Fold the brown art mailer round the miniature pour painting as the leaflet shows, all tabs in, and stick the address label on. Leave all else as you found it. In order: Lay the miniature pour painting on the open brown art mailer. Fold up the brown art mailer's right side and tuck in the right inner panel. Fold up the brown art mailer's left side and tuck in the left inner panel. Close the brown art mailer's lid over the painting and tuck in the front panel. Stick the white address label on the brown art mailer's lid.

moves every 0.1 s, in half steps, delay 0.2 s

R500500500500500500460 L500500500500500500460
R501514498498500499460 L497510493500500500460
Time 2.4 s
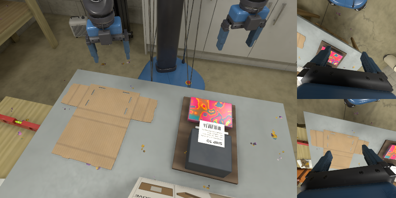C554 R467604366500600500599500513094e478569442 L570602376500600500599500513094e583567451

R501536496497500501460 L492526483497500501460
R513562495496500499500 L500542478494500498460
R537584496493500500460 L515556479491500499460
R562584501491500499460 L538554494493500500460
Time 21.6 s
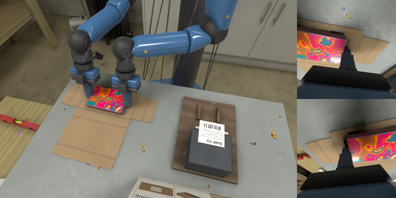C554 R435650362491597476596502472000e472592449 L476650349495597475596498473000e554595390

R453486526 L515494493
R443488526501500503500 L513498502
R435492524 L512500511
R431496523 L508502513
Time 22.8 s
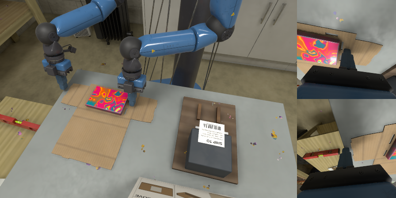C554 R405650373491597476596502473000e461589448 L480651351493597475596500473000e560594392

R499506497
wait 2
R506504492
R512504486
R515504486
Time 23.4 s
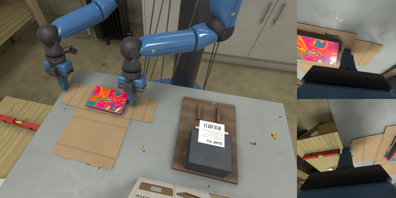C554 R405651373490597476596503473000e461589448 L480651351493596475596500473000e559594392

R515504489
R511502491499498497500
hold
R510498492
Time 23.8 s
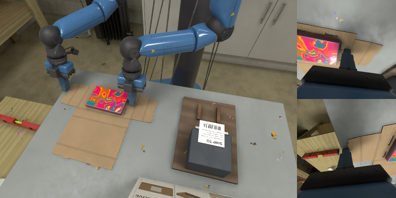C554 R407651371489597476596504473000e462589448 L480651351493596474596500473000e559594392

R512496493
R511492495
R511490495
R513490495
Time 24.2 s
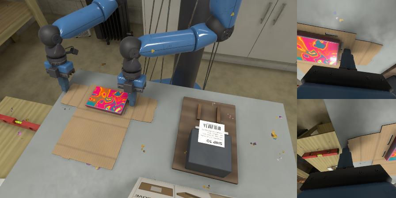C554 R407650371489597476596504473000e462589447 L480651351494596475596499474000e559594392

R516490494
R516488494
R519490494
R527492492
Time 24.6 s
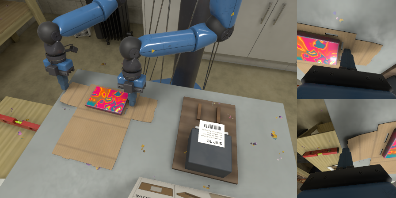C554 R408647371489597476596504473000e463590448 L480651351493596475596500473000e559594392

R530494492499500494532
R527500492499500494500
hold
hold
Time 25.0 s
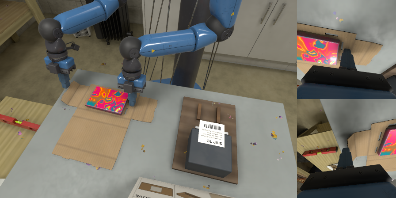C554 R411644370489596476596504473000e464590448 L480651351493596475596500473000e559594392

hold
hold
R502500497
R510490492
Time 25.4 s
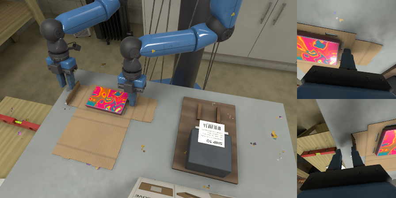C554 R412645370491597476596503473031e464590448 L480651351493596475596500473000e560595392

R521480490
R529478486
R535480485
R535488485
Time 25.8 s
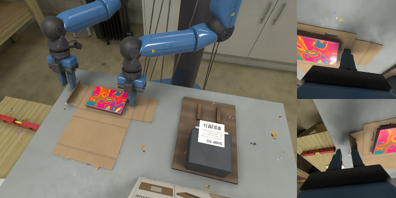C554 R415642369491597476596503473031e465590449 L480651351493596475596500473000e559594392

R532496488
R530502489
R526506491
R526514491
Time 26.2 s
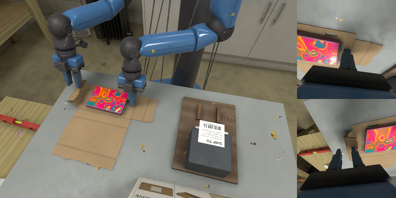C554 R422639367491597476596503473031e468591449 L480651351493596475596500473000e559594392

R523518491
R516516494498498492500
R505510496497496486500
R499506497498496489500
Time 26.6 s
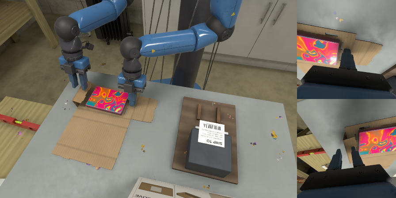C554 R428641365492597475596502473032e470591450 L480651351493596475596500473000e559594392

hold
hold
R497504498500502500476
hold
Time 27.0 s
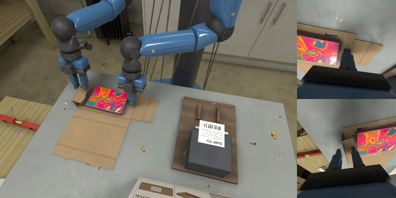C554 R428641365498596474597495476032e469591449 L480651351493597475596500473000e559594392

R496504499500500500500
hold
R498504499
hold
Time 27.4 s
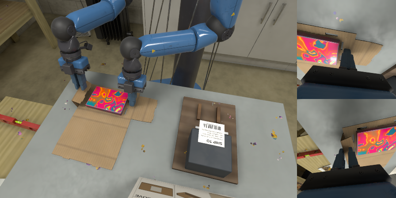C554 R428641365498596473597495475009e469591450 L480651351493596475596500473000e559594392

hold
hold
R502508497501498498500
R509510494
R515512493499496497500
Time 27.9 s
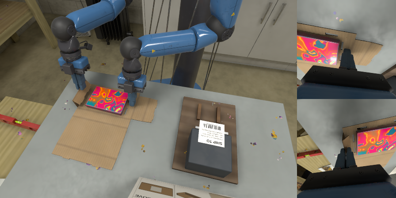C554 R428641365498596473597495475007e469591450 L480651351493596475596500473000e559594392

R517514492499496494500
R517518492
R515518493499500497500
R512516493499500497500
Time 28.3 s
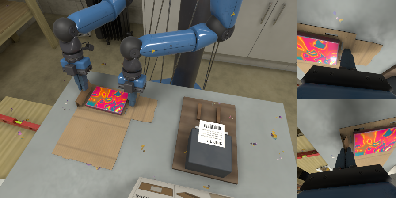C554 R431642364501596473597493477008e469591450 L480651351493596475596500473000e559594392

R509514494
hold
hold
R498510496
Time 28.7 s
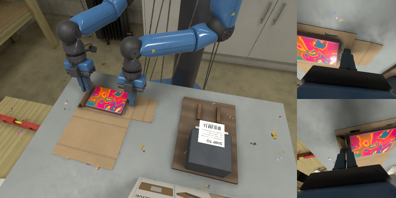C554 R434644364502596473597492477010e470591450 L480651351493596474596500473000e559594392

hold
hold
R499512497
R499516497
R501520496
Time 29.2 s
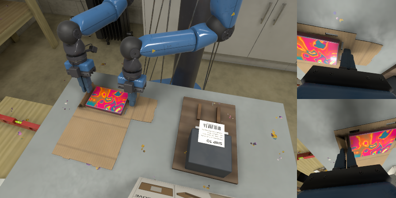C554 R434644364502596473597492477010e470591450 L480651351493596474596500473000e559594392

R501522496
R499524497500500500500
R501528496502500501500 L501516498
L508498496
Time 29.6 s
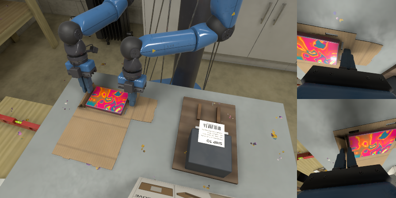C554 R435644363501596473597492477010e470591450 L480651351492596474596500473000e559594392

R499526497 L521480490501498498500
L541474482499496497500
L565484479
L575496476499500497500
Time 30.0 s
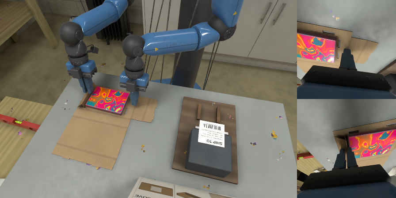C554 R435645363500596474597493477011e470592450 L483648350493596474597500474000e561594393

L575504476499500497500
L568508479
L560512480
L536516486
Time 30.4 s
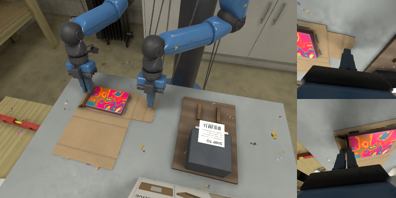C554 R435645363500596474597494477011e470591450 L500647346495597474597498475000e570592400

L510518492
L501518496
L499518497
hold
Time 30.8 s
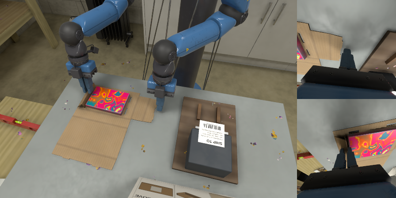C554 R435645363500596474597494477011e470591450 L507650344495596474597498475000e573590407

hold
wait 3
L495504494
hold
L495504494
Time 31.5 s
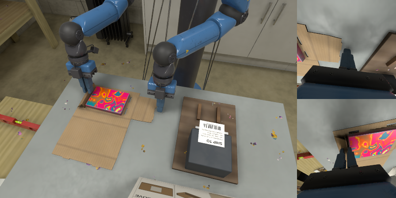C554 R435645363500596474597494477011e470591450 L507651344495596474597498475000e573590407

hold
hold
L491504499
L484504501
L479504502
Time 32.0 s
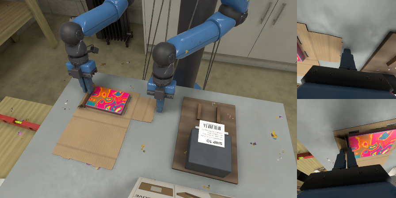C554 R435645363500596474597494477011e470591450 L507651344496596474597498475000e573590406

L479504502
hold
hold
L484500499
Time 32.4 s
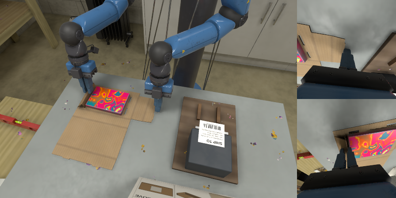C554 R435645363500597474597494477011e470591450 L505651344497596474597496475000e573590404

L484496499
L484492499
L484490499
L483488500
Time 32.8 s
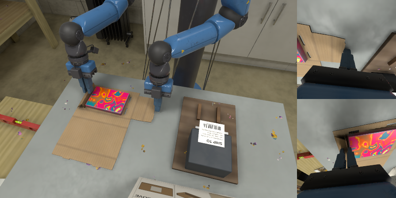C554 R435645363500597474597494477011e470591450 L505651344497596474597496475000e572591404

L481486499
L478484500
L474486499
L470488501
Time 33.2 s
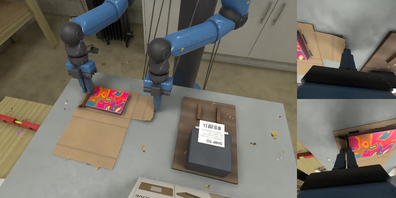C554 R435645363499597474597494477011e470591450 L504648345498596474597496475000e572591404

L466488503501502506532
L472494502
L481502499
hold
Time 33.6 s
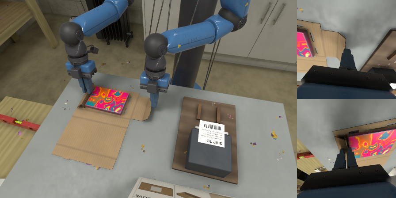C554 R435645363499596474597494477011e470591450 L501644345497596473597496474000e571591402

hold
hold
hold
hold
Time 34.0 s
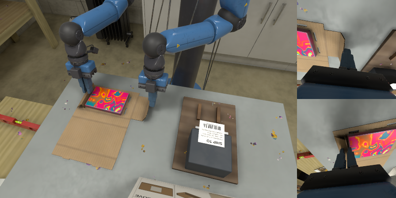C554 R435645363499596474597494477011e470591450 L500645346496596474597497474003e571591401

hold
hold
L497502498
L488492499
L480480501
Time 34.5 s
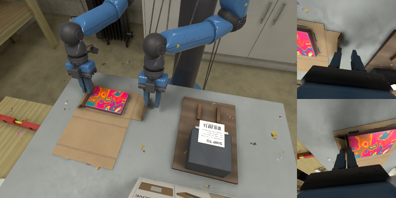C554 R435645363500596474597494477011e470591450 L500645346495596474597498474031e571591401

L471476504
L464480507
L461488507
L461496507
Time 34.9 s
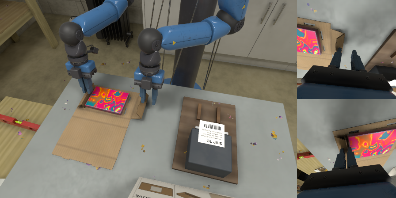C554 R435645363500596474597494477011e470591450 L496641347496596474597497474031e569592399

L467502506
L471508504
L472514502
L473518501502500501500
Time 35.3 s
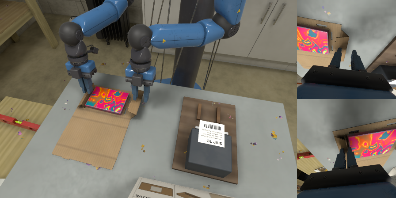C554 R435645363500596474597494477011e470591450 L489639349496596474597498474031e564594395

L481516499503502507500
L489510498504504512500
L495506497503502509500
hold
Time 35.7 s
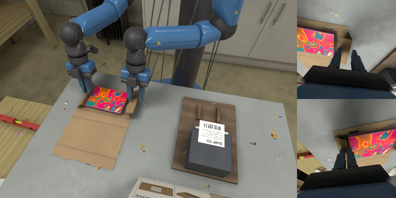C554 R435645363500596474597494477011e470591450 L484642350492596475596501473032e562594393

L498504496502500501500
L499504497500500500476
L499504497500500500500
hold
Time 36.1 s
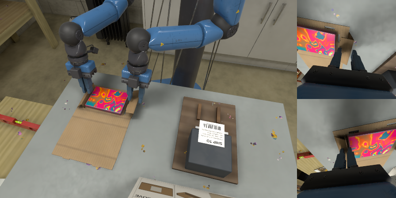C554 R435645363500596474597494477011e470591450 L484642350488596476596505473032e563594394

hold
hold
hold
L498504496
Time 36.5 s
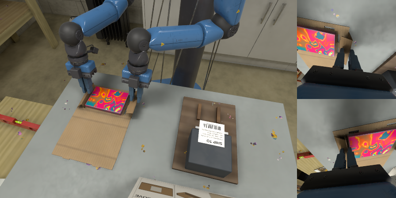C554 R435645363500596474597494477011e470591450 L484642350488596476596505473011e564594394

hold
hold
L492504502500500500500
L485506504502498501500
L481510506503500502500
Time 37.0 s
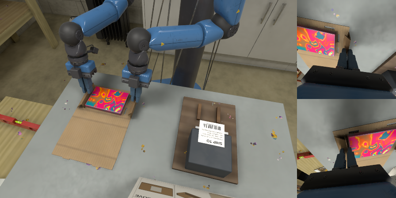C554 R435645363500596474597494477011e470591450 L484642350488596476596505473007e564594394

L479514505
L481516504502502504500
L483516503
L487514501
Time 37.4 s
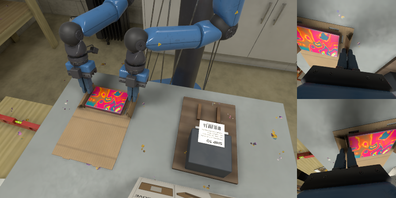C554 R435645363500596474597494477011e470591450 L480642351487596476596507474007e562594393

L490514500
hold
hold
L498510499
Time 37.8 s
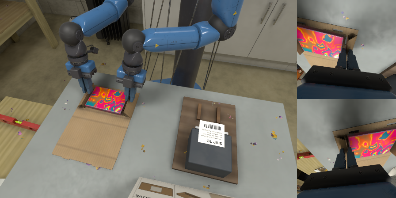C554 R435645363500596474597494477011e470591450 L478644351485596476596508473009e561594393

hold
L498510499502500501500
L498510499503502502500
L498510499502502504500
L497512501
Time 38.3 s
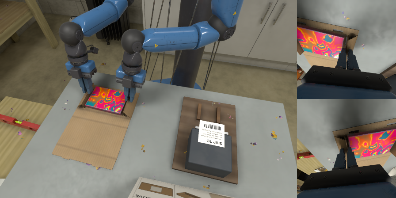C554 R435645363500596474597494477011e470591450 L477644351485596476596508473009e561594393

L497516501
L496518499
L496522499
L497524501502500497500
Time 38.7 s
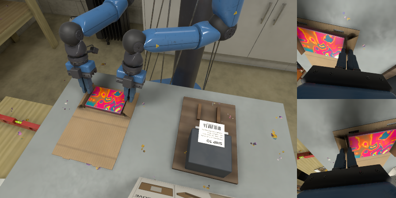C554 R435645363500596474597494477011e470591450 L477644352483596476596510473010e561594393

L497528501
hold
hold
L497518501502498494500
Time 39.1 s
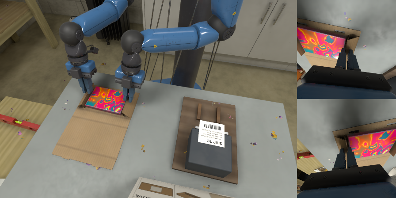C554 R435645363499596473597494477011e470591449 L476645352484596476596509473011e560594392

L497510501500498490513
hold
L496508502
hold
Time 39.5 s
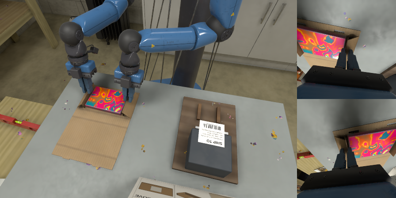C554 R435645363499596474597494477011e470592450 L476644352488596475596505474010e558595391

hold
hold
L498500496
L501480496
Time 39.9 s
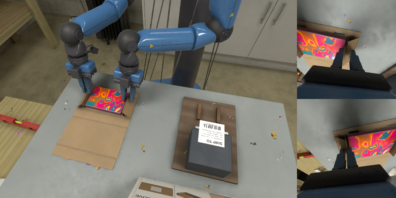C554 R435645363500596474597494477011e470592450 L476645353489596476596505474024e558595391

L498462492500504500536
L483460464494524501500
L465466435489544502500
L447476415488552504500
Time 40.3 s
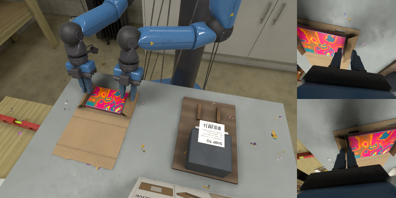C554 R435645363500596474597494477011e470591450 L476641352488596476596505472037e558595391

L434486406488552504500
L426490406486550503500
L423492411486546503500
L420498411488544504500
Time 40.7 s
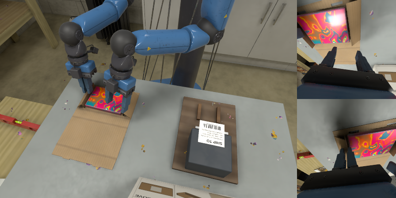C554 R435645363500596474597494477011e470591450 L466635335476594474580504440060e549595388

L420504411489542505500
L422510412489542505500
L422514415488544504500
L423518418488546504500
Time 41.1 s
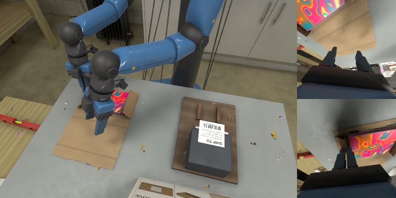C554 R435645363500596474597494477011e470591450 L449634316465590475555498416060e533593377

L423522421488546504500
L433528425488548504500
L441534430488550504500
L455536445488546504500
